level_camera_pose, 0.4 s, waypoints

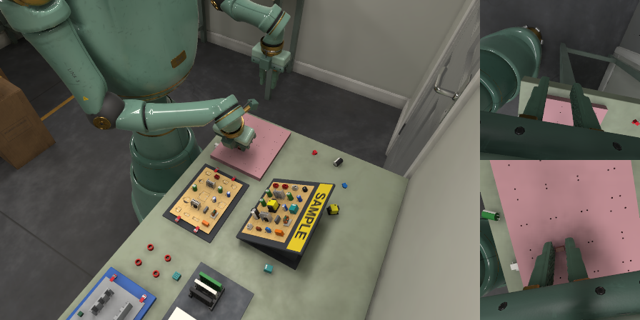R 10 751 649, 17 94 29, 86 0 -51, 16. L 102 678 862, 0 100 0, 86 0 -51, 30. Base. Camera 1585, 1 79 62, 100 -1 0
R502688412517594529586500449016 L526669466500600500586500449030 B500500500

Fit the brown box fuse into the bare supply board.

R502688412517594529587500450011
